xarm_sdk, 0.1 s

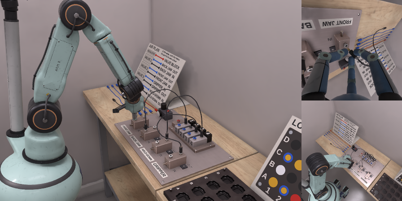R 386 34 95, 38 52 -77, 47 61 64, 15, tips 0 -19 146, 13 7 149, -12 6 148. Camera -279 -1015 755, 53 73 -44, 81 -59 -2
arm.set_servo_cartesian([386.2, 33.7, 95.1, 140.1, -0.7, 143.1])
arm.set_gripper_position(91)
arm.move_thumb(0.0, -19.0, 146.4)
arm.move_index(12.5, 6.6, 148.8)
arm.move_middle(-12.2, 6.2, 148.2)

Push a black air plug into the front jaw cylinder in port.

arm.set_servo_cartesian([385.7, 33.3, 90.5, 137.5, -1.0, 143.2])
arm.set_gripper_position(4)
arm.move_thumb(0.0, -18.7, 146.2)
arm.move_index(8.4, 6.3, 147.4)
arm.move_middle(-8.8, 5.2, 146.1)
